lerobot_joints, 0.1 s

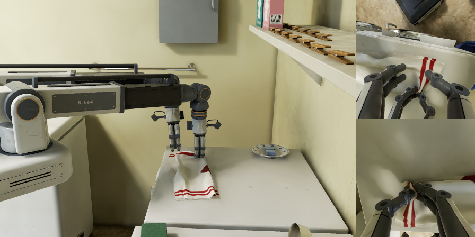R joints 7 86 204 0 -85 121, 668 -249 19, 0 0 -100, -62 -79 0, 0, tips 0 -10 146, 12 5 147, -12 6 147. L joints -28 88 226 14 -87 -100, 597 -192 53, -9 -22 -97, 60 76 -23, 38, tips 0 28 145, 12 -27 147, -12 -27 147. Torso joints 653. Camera -296 -1256 575, 62 73 -28, 76 -65 -1
{"right_j1.pos": 7.4, "right_j2.pos": 85.6, "right_j3.pos": 203.8, "right_j4.pos": 0.2, "right_j5.pos": -85.4, "right_j6.pos": 120.8, "right_grip.pos": 0, "right_thumb_x.pos": 0.0, "right_thumb_y.pos": -9.6, "right_thumb_z.pos": 145.9, "right_index_x.pos": 11.5, "right_index_y.pos": 4.7, "right_index_z.pos": 147.0, "right_middle_x.pos": -11.5, "right_middle_y.pos": 6.0, "right_middle_z.pos": 147.1, "left_j1.pos": -28.4, "left_j2.pos": 88.1, "left_j3.pos": 226.5, "left_j4.pos": 13.9, "left_j5.pos": -86.6, "left_j6.pos": -100.2, "left_grip.pos": 30, "left_thumb_x.pos": 0.0, "left_thumb_y.pos": 27.7, "left_thumb_z.pos": 145.0, "left_index_x.pos": 11.5, "left_index_y.pos": -27.3, "left_index_z.pos": 146.8, "left_middle_x.pos": -11.5, "left_middle_y.pos": -26.9, "left_middle_z.pos": 146.7, "t1.pos": 652.5}

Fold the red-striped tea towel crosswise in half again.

{"right_j1.pos": 7.4, "right_j2.pos": 85.4, "right_j3.pos": 204.5, "right_j4.pos": 0.3, "right_j5.pos": -85.3, "right_j6.pos": 120.8, "right_grip.pos": 0, "right_thumb_x.pos": 0.0, "right_thumb_y.pos": 0.1, "right_thumb_z.pos": 142.1, "right_index_x.pos": 11.5, "right_index_y.pos": -1.7, "right_index_z.pos": 144.5, "right_middle_x.pos": -11.5, "right_middle_y.pos": -1.9, "right_middle_z.pos": 144.3, "left_j1.pos": -28.4, "left_j2.pos": 88.1, "left_j3.pos": 226.7, "left_j4.pos": 13.9, "left_j5.pos": -86.6, "left_j6.pos": -100.2, "left_grip.pos": 30, "left_thumb_x.pos": 0.0, "left_thumb_y.pos": 28.5, "left_thumb_z.pos": 145.1, "left_index_x.pos": 11.5, "left_index_y.pos": -27.8, "left_index_z.pos": 146.8, "left_middle_x.pos": -11.5, "left_middle_y.pos": -26.7, "left_middle_z.pos": 146.8, "t1.pos": 652.4}
